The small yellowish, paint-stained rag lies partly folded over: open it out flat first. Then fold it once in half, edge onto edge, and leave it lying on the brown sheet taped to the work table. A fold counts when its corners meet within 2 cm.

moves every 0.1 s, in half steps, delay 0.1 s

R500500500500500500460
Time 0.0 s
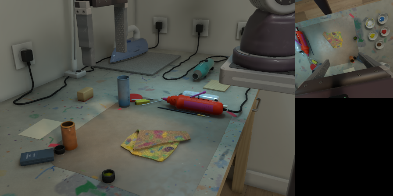C523 R477541400500600500456500410110e520431388

R505514499500500500460
R515538495500500500460
R527564493
R536584491
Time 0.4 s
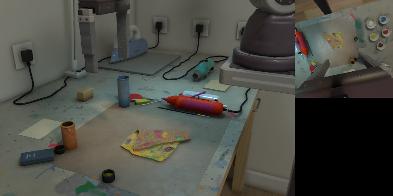C523 R480548399500600500456500410089e517432388

R538594490500500500460
R538598490500500500460
R536600491500500500477
R536598491
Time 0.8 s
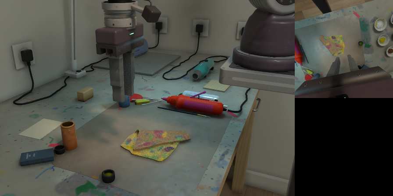C523 R488571397500600500456500410026e503442386

R528596491
R519592495
R511580497
R505562499
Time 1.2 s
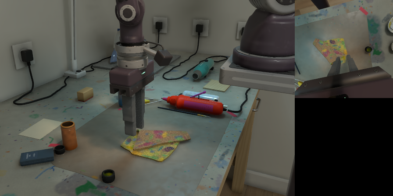C523 R492587396501600500456500410026e487459385

R502542501
R500522500
R498510499
R498502499
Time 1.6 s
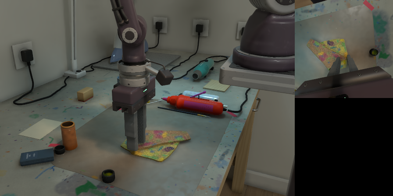C523 R492593396500600500456500410026e483465385

hold
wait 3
R500504504
R500508504
R500510504
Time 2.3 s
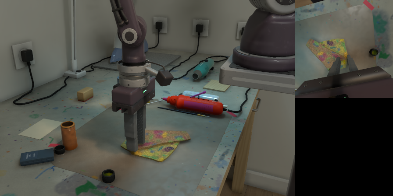C523 R492593396500600500456500410026e483466386

R499510502
R500510500
R500510500
R500510500
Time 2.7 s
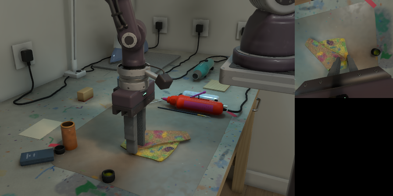C523 R492595397500600500456500410026e482468386

R500498500
hold
hold
hold
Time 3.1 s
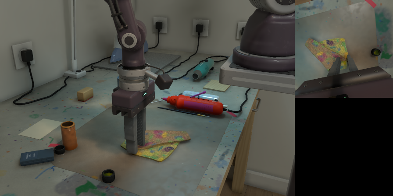C523 R492595397500600500456500410026e482468386

hold
hold
R500500500499500502474
hold
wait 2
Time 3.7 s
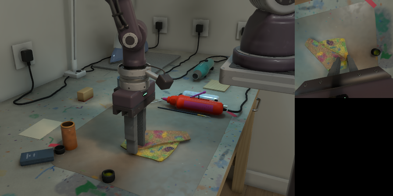C523 R492595397500600500456500410026e482467387

hold
hold
hold
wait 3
R500486507500492500500
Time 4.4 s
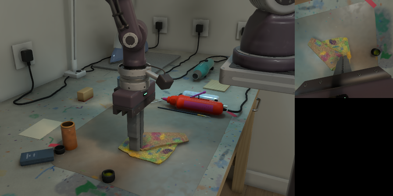C523 R492595397500600500456500410002e482467387

R501470514501484498500
R503456527501474498500
R501450538500468500500
R503452550500464500500
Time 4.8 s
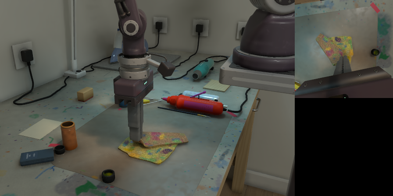C523 R492587402500600500471500404002e487459390

R503460558500464500500
R503472565503464499500
R503484569502464501500
R502498571502464501500
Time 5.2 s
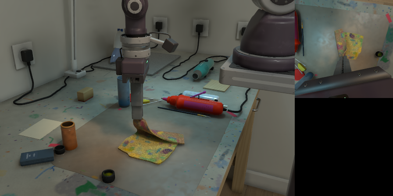C523 R493581414500600500495500400002e493453401

R502510571500464500500
R502524567501464498500
R502536559502464501500
R502548552502464501500
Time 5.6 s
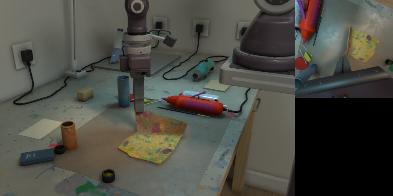C523 R493585427500600499520499402002e493457413

R498552543502464501500
R477542535502464501500
R454528526502464501500
R442514519502466501500
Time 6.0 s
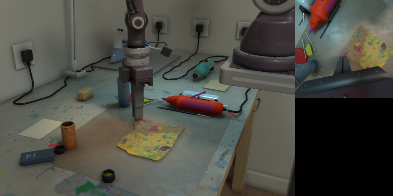C523 R489594435500600500544500410002e490466419

R441506514502468501500
R449500512501474503500
R462498510499480502500
R477498507500488500500
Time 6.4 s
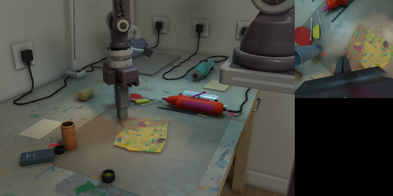C523 R479594437500600500560500420002e491467424

R488500505500494500500
hold
R498500499
hold
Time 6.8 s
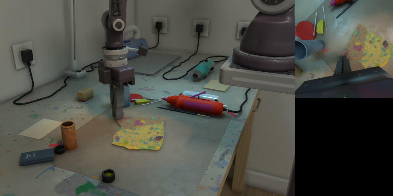C523 R477594437500600500562500422002e491467425

hold
hold
R500500500500500500512
hold
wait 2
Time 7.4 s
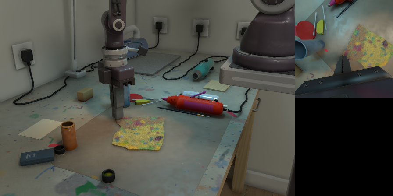C523 R477594437500600500562500421014e491467425

R500488500
R500464500
R505436496500486500540
R511414490500462500540
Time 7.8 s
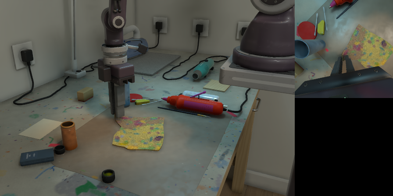C523 R477589437500600500562500422025e496461425

R526414476500444500540
R546428458500436500540
R561450443498438499540
R564466438498442499540
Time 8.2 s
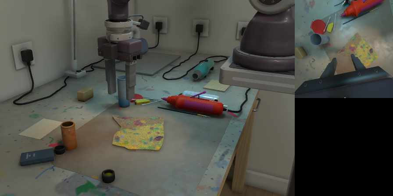C523 R484574431499600501587501450055e507447421

R560476442498450499540
R549484452499458497524
R534492467499472497500
R521496480499484497500
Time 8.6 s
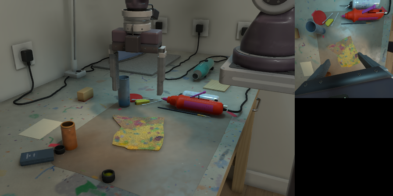C523 R494569421499600500598501480110e507441407

hold
R504500498500498500500
hold
hold
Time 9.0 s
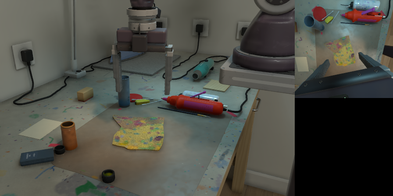C523 R496568420500600500599501485110e507441405

hold
R509510508500500500460e489508503
R521518508500500500460e480518507
R528524507501498498460e474524508
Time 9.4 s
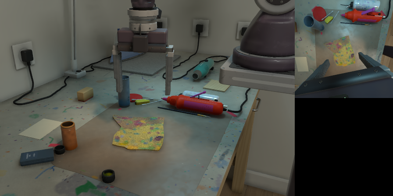C523 R497570421499600500599501485110e505442406

R539540509499496497500e463538520
R551560516499494497460e453560544
R551574516501494498460e445580561
R535580511503494499469
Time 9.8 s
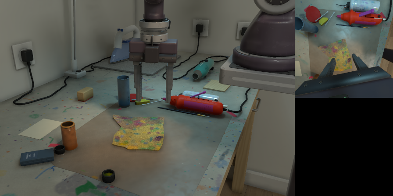C523 R505579423500600500599500487045e496453414

R519572507501494498500
R508558502
R502538501
R497520501
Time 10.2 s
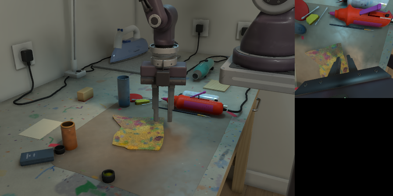C523 R509592424500600500600500490024e488468419

R497508501
R500502500
hold
hold
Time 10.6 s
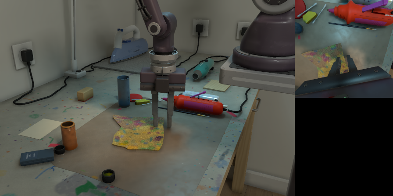C523 R509594424500600500600500490024e488469419

hold
R498502499
R498506499
R498510499
R498510499
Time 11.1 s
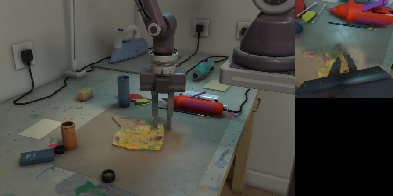C523 R508595424500600500600500490024e487470419

R498510499
R500510500
R500498500
hold
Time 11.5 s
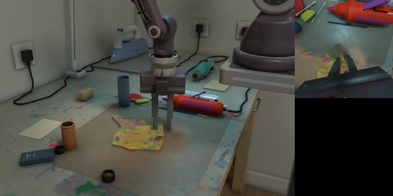C523 R508596424500600500600500490024e487470419

hold
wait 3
R500502500499500502476
hold
R501500498500500500500
